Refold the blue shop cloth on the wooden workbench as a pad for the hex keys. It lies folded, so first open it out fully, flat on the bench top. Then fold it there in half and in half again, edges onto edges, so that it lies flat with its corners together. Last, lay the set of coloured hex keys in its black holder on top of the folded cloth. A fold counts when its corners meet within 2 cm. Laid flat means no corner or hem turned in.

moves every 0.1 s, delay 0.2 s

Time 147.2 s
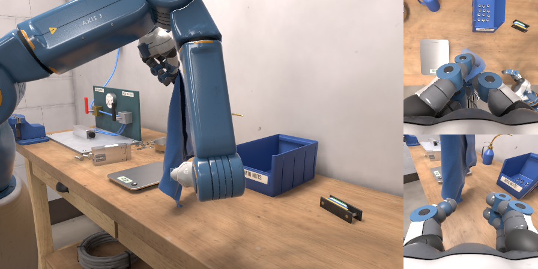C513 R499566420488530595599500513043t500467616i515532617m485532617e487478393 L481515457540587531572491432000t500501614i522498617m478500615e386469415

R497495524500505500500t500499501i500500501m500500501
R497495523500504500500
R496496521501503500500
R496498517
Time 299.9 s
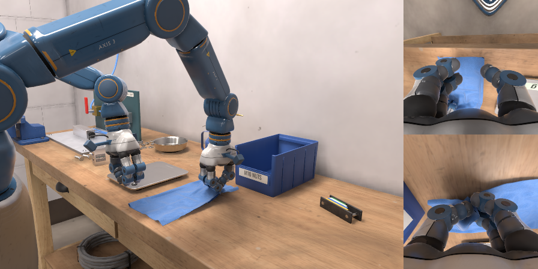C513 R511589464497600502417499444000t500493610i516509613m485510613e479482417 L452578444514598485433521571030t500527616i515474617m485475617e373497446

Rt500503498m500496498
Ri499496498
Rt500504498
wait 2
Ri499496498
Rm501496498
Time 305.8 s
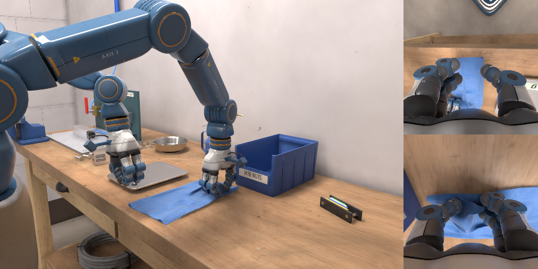C513 R513596469500600501426500433032t500472616i515526617m485526617e480490421 L452578444514598485433521571030t500527616i515474617m485475617e373497446

Rt500488500i500512500m500512500
R500500500
hold
hold
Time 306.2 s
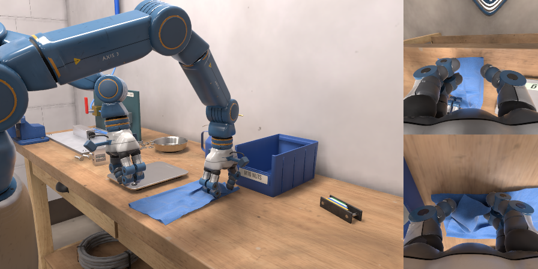C513 R514595470500600501426500433052t500462616i515536617m485536617e480491421 L452578444514598485433521571030t500527616i515474617m485475617e373497446

hold
R500494498504499494500t500501500i500499500m500499500
R498490497509499489500t500503500i500497500m500497500e494474491
R496490497508500491500t500505500i500495500m500495500e494477491
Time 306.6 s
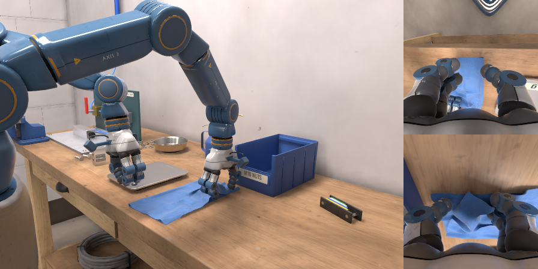C513 R514595470501600501426502433058t500459616i515539617m485540617e479488421 L452578444514598485433521571030t500527616i515474617m485475617e373497446

R496493497505500494500t500505500i500495500m500495500e495485495
R497497497504500496500t500504499e496490498
R497499496t500510497i500492498m500492498
R496499496501500499500t500504500i500496500m500496500
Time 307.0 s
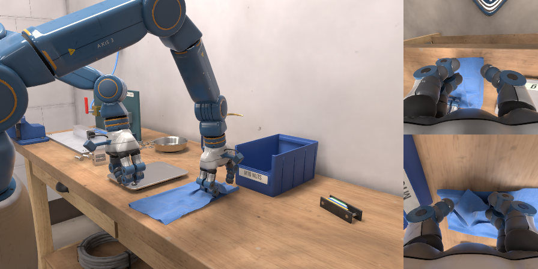C513 R513592468514598512428518434050t500463616i515535617m485535617e477480418 L452578444514598485433521571030t500527616i515474617m485475617e373497446

R496499496t500506501i500494500m500496500
R496500497t500502502i500497501m500497501
R497501497t500504501i500496501m500496501
R497501496t500504500i500496500m500495500
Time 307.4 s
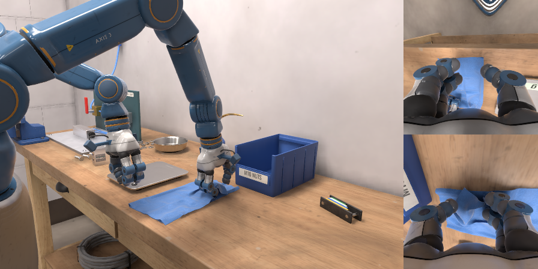C513 R511592467515598514428521434038t500470616i515530617m485530617e476479418 L452578444514598485433521571030t500527616i515474617m485475617e373497446

R497500496t500502500i500499500m500498500
R498500498t500506497i500495498m500495498
Rt500502500i500497500m500497500
Rt500503499i500498499m500497499
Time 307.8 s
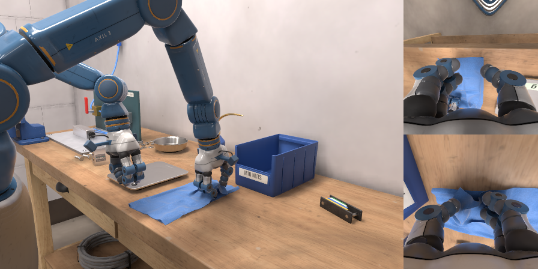C513 R510592466515598514428521434031t500473616i515527617m485527618e476478418 L452578444514598485433521571030t500527616i515474617m485475617e373497446

Rt500505498i500496498m500495498
R500500499t500499501i500500501m500500501
R500503500496500504500i500501501m500501501
R501506500493500508500m500502501
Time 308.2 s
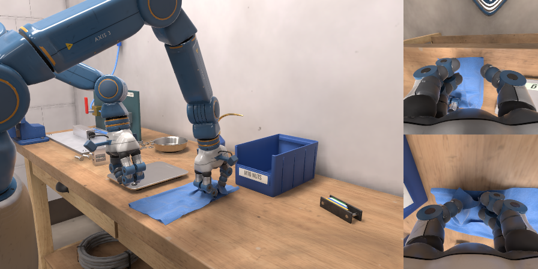C513 R510592466515598513428520434023t500478614i515523616m485522616e476478418 L452578444514598485433521571030t500527616i515474617m485475617e373497447

R502507501492501509500t500497500m500502500
R502506501493500508500t500498500i500501500
R500503501496500505500
hold
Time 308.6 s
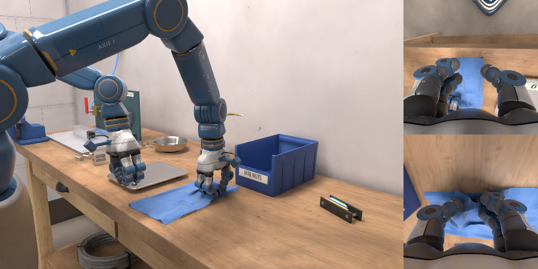C513 R510595466504600503426506433028t500474616i515524617m485524617e480486418 L453578444514598485433521571030t500527616i515474617m485475617e373497447

hold
R500500499
hold
hold
R500500500t500498500i500503500m500502500
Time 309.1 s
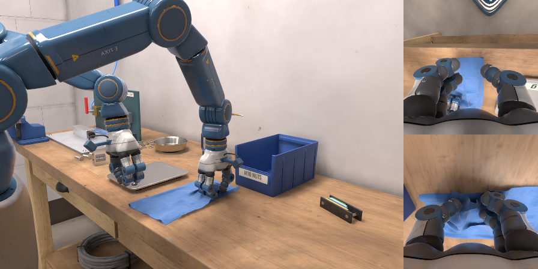C513 R510595466501600501426502433029t500473616i515525617m485525617e480487418 L452578444514598485433521571030t500527616i515474617m485475617e373497447

R501500501
R502500501t500497500i500503500m500503500
R502500501t500496500i500504500m500504500
R502500502t500497500i500503500
R502500502t500495500i500505500m500505500
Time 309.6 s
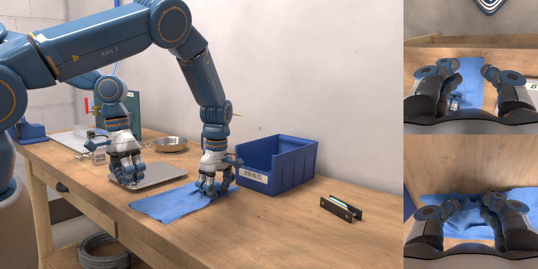C513 R511596466502600501426502433035t500471616i515528617m485528617e480487419 L452578444514598485433521571030t500527616i515474617m485475617e373497447

R502501502t500497500i500503500m500503500
R502501501t500495500i500505500m500505500
R502501501t500497500i500503500m500503500
R502501502t500493500i500507500m500506500
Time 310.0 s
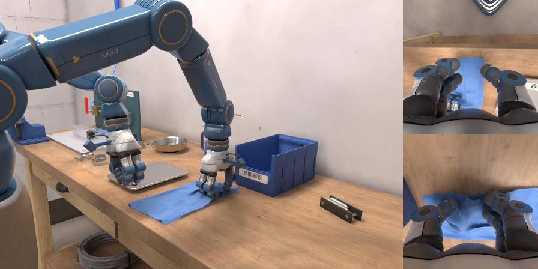C513 R512596467502600501426502433043t500467616i515532617m485532617e481489419 L452578444514598485433521571030t500527616i515474617m485475617e373497447

R502502502t500493500i500507500
Rt500494500m500504500
Rt500496500i500505500m500503500
Rt500497500i499504501
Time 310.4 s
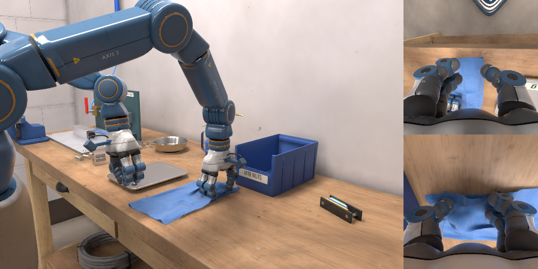C513 R513596468502600501426502433054t500460616i515537617m485536617e481490419 L452578444514598485433521571030t500527616i515474617m485475617e373497447

Rt500498500m500503501
Rt500501500i500500501m500500501
Rt500505500i500497500m500497500
Rt500509499i500494499m500494499
Rm500494499
hold
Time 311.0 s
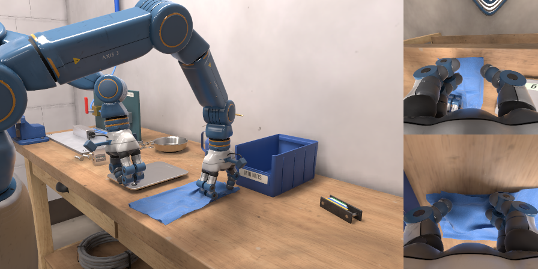C513 R513596468501600501426502433053t500461616i515537617m485536617e481490419 L452578444514598485433521571030t500527616i515474617m485475617e373497447

Ri500498500
Rt500500501i500499501
Rm500500501
R500499500
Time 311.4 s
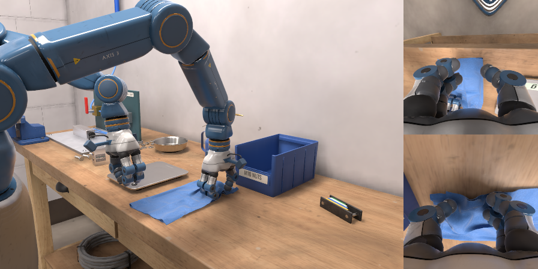C513 R513596468501600501426502433043t500467615i515532616m485531616e481490419 L452578444514598485433521571030t500527616i515474617m485475617e373497447

R500497499503500497500t500498501i500501501m500502501
R500494499507500493500t500501500i500499500m500500501
R498493498506500493500t500502500m500499500
R497495497503500497500t500505498i500497499m500496499
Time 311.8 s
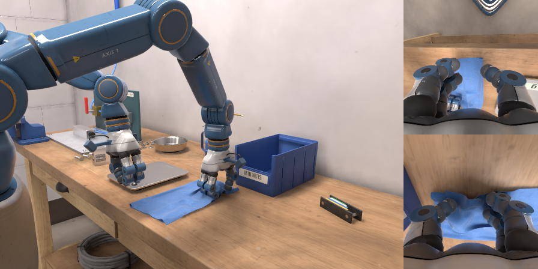C513 R513595468507600506426509433044t500466616i515533617m485532617e480486418 L453578444514598485433521571030t500527616i515474617m485475617e373497446

R497499497t500501500i500499500m500499500
R498502497499500502500t500499500
R500504499495500505500t500498501m500501500
R500505500492500508500m500501500
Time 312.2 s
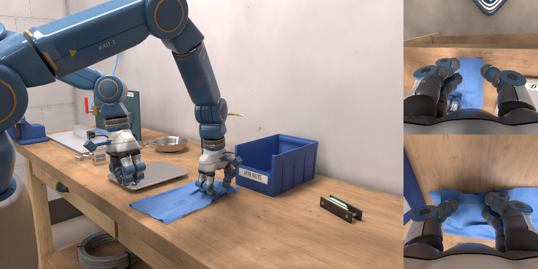C513 R511594467508599508426512433040t500468615i515531617m485531617e479483418 L452578444514598485433521571030t500527616i515474617m485475617e373497447

R500504500495500506500
R500502499498500502500
hold
hold
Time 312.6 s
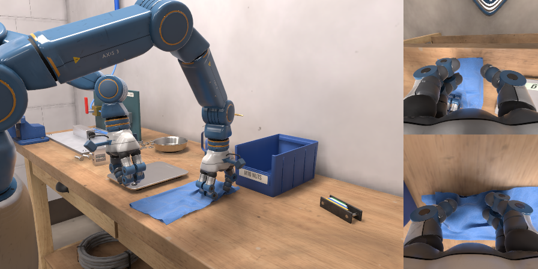C513 R512596467500600501426501433042t500467616i515531617m485531617e481489419 L453578444514598485433521571030t500527616i515474617m485475617e373497447

hold
hold
R500500500
R500501500
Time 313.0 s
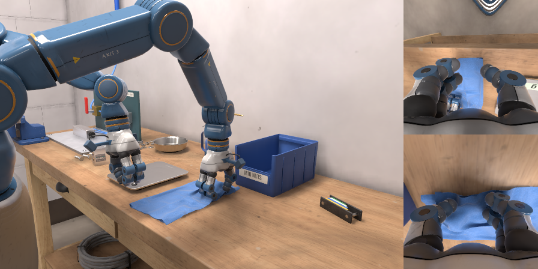C513 R511596467501600500426501433042t500467616i515531617m485531617e481489419 L452578444514598485433521571030t500527616i515474617m485475617e373497446

hold
Rt500498500i500503501m500503500
R501501501t500497500i500504501
R502501501
R502501501t500494500i500506500m500504500
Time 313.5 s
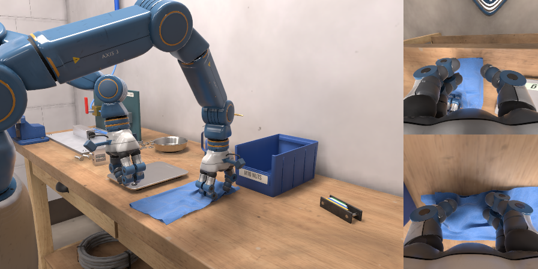C513 R512596467501600501426501433044t500466616i515532617m485533617e481489419 L452578444514598485433521571030t500527616i515474617m485475617e373497446

R502501502t500496500m500502500
R502501502t500492500i500508500m500505500
R502501502t500494500m500503500
R502502501t500491500i500510500m500507500
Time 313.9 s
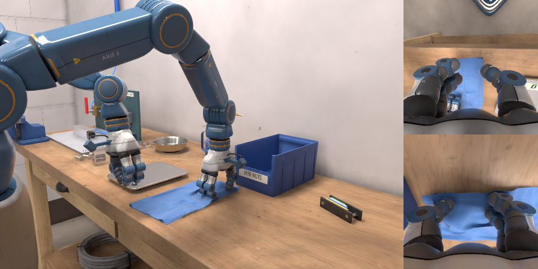C513 R513596468501600500426501433052t500462616i515537617m485536617e481490419 L452578444514598485433521571030t500527616i515474617m485475617e373497447

R502502501i500508500m500505500
R502502501t500492499i500511500m500508500
R502502501i500510500m500507500
R502502501t500492499i500512500m500510500
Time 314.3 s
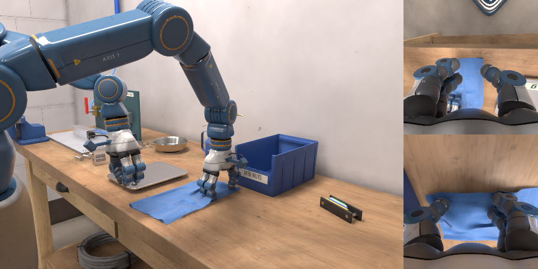C513 R514596469501600500426501433066t500454616i515543617m485541617e481491420 L452578444514598485433521571030t500527616i515474617m485475617e373497447

R501502501m500509500
Rt500500501
R500502500m500503500
Rt500508501i500494501m500495500
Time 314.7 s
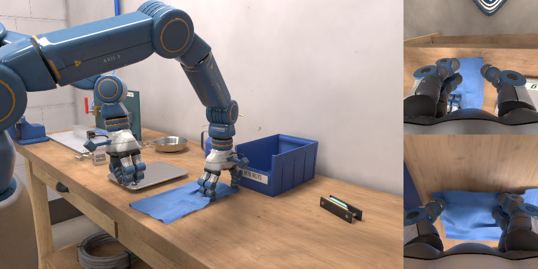C513 R514596470500600500426500433081t500448615i515552617m485550617e481492420 L452578444514598485433521571030t500527616i515474617m485475617e373497447

Rt500513499i500488500m500489499
Rt500517498i500483500m500484499
Ri500484499m500486499
Rt500509498i500487499m500489499
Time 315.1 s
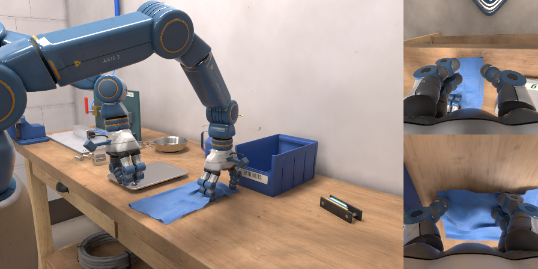C513 R514596469500600500426500433062t500459615i515546617m485542617e481492420 L452578444514598485433521571030t500527616i515474617m485475617e373497446

Rt500505499
Rt500502500m500495500
Rt500500501m500498500
Ri500499501m500499501
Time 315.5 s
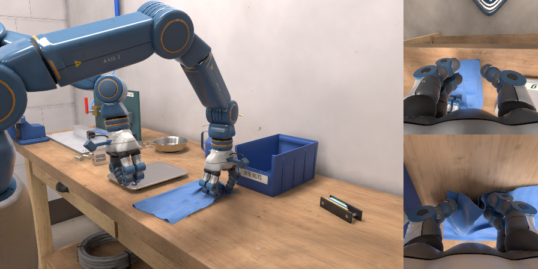C513 R514596469500600500426500433042t500468614i515534616m485532616e481492420 L452578444514598485433521571030t500527616i515474617m485475617e373497446

Rt500499501m500500501
R500500500500500500500t500499501
R500496500
R501491500t500499501
R501486500
R499484499501500500500t500493500i500506500m500508500
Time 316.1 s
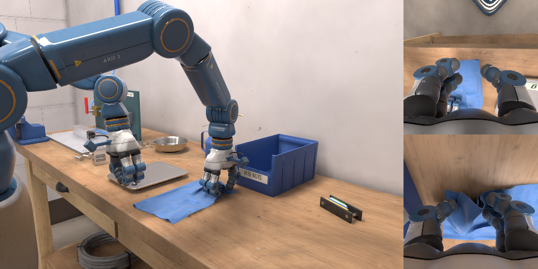C513 R514594470500600500426500433044t500466615i515533617m485532617e481491420 L452578444514598485433521571030t500527616i515474617m485475617e373497447

R497484501t500488500i500511500m500513500
R498491501t500487500i500512500m500514500
hold
R500500500
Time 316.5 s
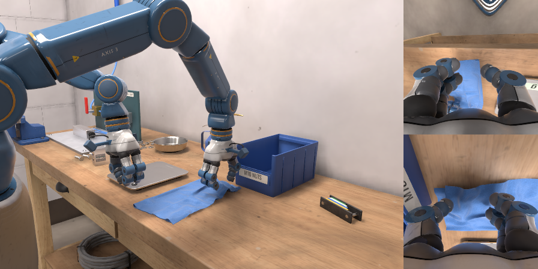C513 R514589470500600501426501433062t500457616i515541617m485541617e480486418 L452578444514598485433521571030t500527616i515474617m485475617e373497446

hold
R500499500500502500500t500505500i500495500m500495500
R500499500500507500500t500511500i500489500m500488500
R499498500500511500500t500512500i500488500m500488500
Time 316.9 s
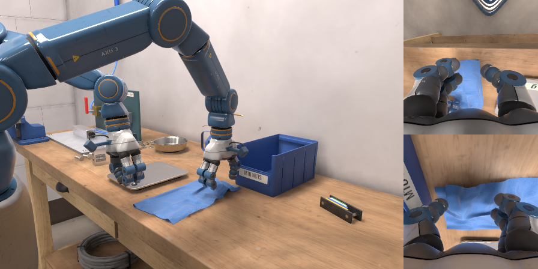C513 R514589470500600501425501434070t500453616i515545617m485545617e480487418 L452578444514598485433521571030t500527616i515474617m485475617e373497446

R499497500500515500500t500512500i500488500m500488500
R499497500500518500500t500512500i500488500m500488500
R499497500500519500500t500503499i500498499m500497499
R500497500499519501500t500501500i500499500m500499500
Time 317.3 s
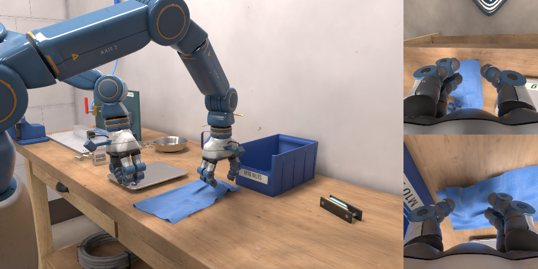C513 R513588470500600501412501452042t500467616i515532617m485532617e479485419 L452578444514598485433521571030t500527616i515474617m485475617e373497446

R500497501499519501500t500505500i500496500m500495500
R499499501500519501500t500511500i500489500m500489500
R499500501501518502500t500511500i500489500m500489500
R500500501502518504500t500505498i500496499m500495498
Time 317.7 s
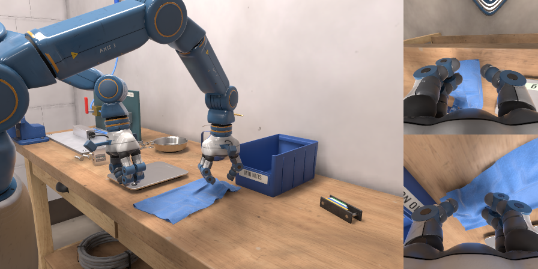C513 R513587471499600500402499480032t500472616i515527617m485527618e478485421 L452578444514598485433521571030t500527616i515474617m485475617e373497446

R501501501502518504500t500501500i500499500m500499500
R501501501501518504500t500501500i500498500m500498500
R500501501501518504500t500507497i500494498m500494498
R500501501502518504500t500500501i500499500m500499500
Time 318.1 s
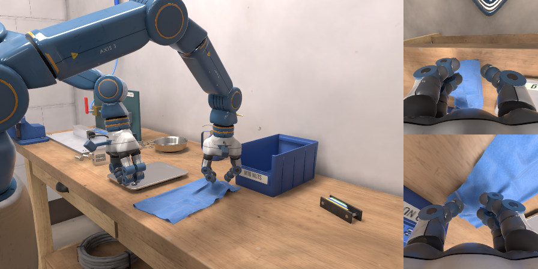C513 R513587471494600503401494508022t500478615i515522617m485522617e479486421 L452578444514598485433521571030t500527616i515474617m485475617e373497447

R500500501502518504500t500500501i500499500m500499500
R500500501501518504500t500505498i500495498m500495498
R500500502501518504500t500499501i500500501m500501501
R501500502502518503500t500504498i500497499m500497499
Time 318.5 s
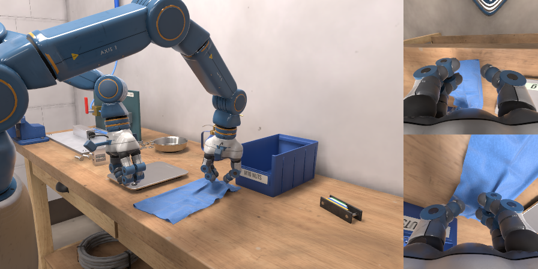C513 R513588472489599508407487536016t500481615i515519616m485518616e479487420 L452578444514598485433521571030t500527616i515474617m485475617e373497447

R501501501502518503500t500498501i500502501m500502501
R500501501501518504500i500500501m500501501
R500501501501518504500i500501501
R500500501502518504500t500499501
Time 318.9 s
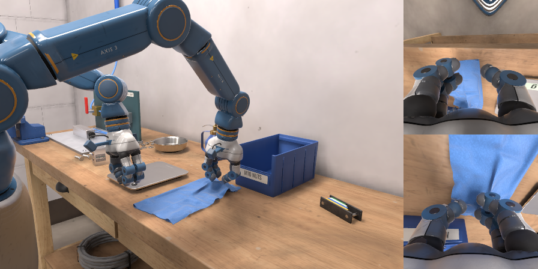C513 R514588473487598513422481560014t500481615i515518617m485518617e480488419 L452578444514598485433521571030t500527616i515474617m485475617e373497447

R501500501502517504500
R500501501501514503500
R500504500500509501500
R499507500500504500500
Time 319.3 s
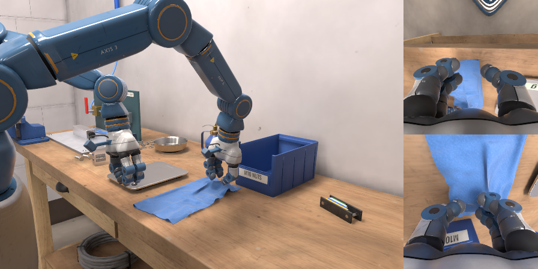C513 R514589473486597519441476577016t500480616i515519617m485519617e480487419 L452578444514598485433521571030t500527616i515474617m485475617e373497447

R499510500499501500500
R500510500
R500510500499500499500
R500508500
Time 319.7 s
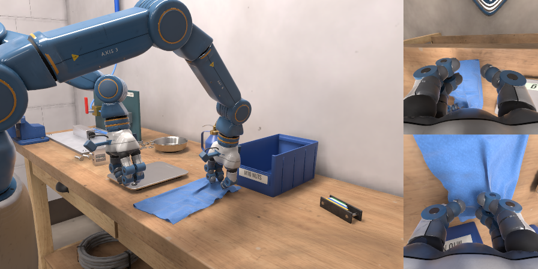C513 R514593473486597519444477579016t500480616i515519617m485519617e481490420 L452578444514598485433521571030t500527616i515474617m485475617e373497447

R500504500
hold
hold
hold
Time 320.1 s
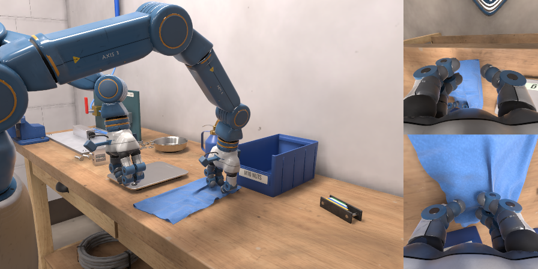C513 R514595473487598518444478580016t500480616i515519617m485519617e481491421 L452578444514598485433521571030t500527616i515474617m485475617e373497447

R500501500496500497500
R499502500493500495500t500497500i500502500m500502500
R498502502492500494500
R498502503492500494500t500496500i500503500m500503500
R498501503495500496500t500493500i500504500m500504500
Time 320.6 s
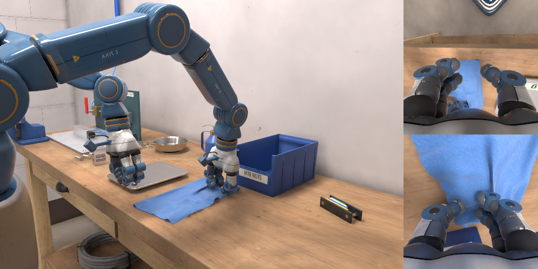C513 R514595474492599511443486581017t500480616i515519617m485519617e477491425 L452578444514598485433521571030t500527616i515474617m485475617e373497446

R498501502497500498500i500503500
R498501502t500492500i500505500m500505500
R498500501t500493501
R498500501t500491501i500505500m500505500
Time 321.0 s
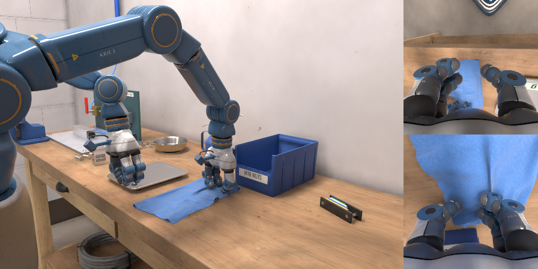C513 R513596475497600504442495582026t500475615i515523617m485523617e474492429 L452578444514598485433521571030t500527616i515474617m485475617e373497446

R499500502t500492501i500505500m500505500
R499500502499500500500t500491500i500508500m500506500
R498501502t500492500i500508501
R498501502t500492500i500510501m500506500
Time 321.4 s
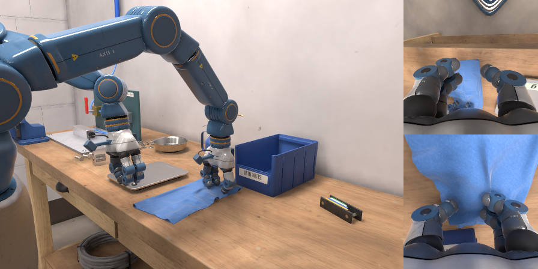C513 R512596476497600504442496582037t500468615i515526617m485528617e474492430 L452578444514598485433521571030t500527616i515474617m485475617e373497446

R498500502500500499500t500492500i500509500m500507500
R499500502t500492500i500505500
R499500502t500492500i500504500m500506500
R498500502i500502500
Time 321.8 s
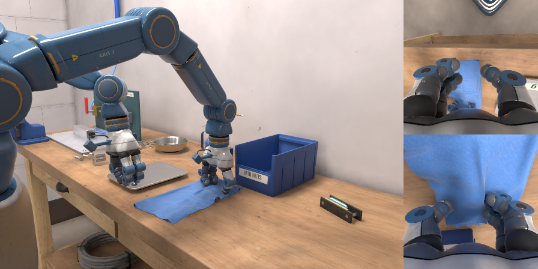C513 R511596477498600503442497582053t500460615i515536617m485534617e473492431 L452578444514598485433521571030t500527616i515474617m485475617e373497446

R498500502t500494500i500504500m500505500
R498500502
R498500502t500498500
Rt500499500i500499500m500499500
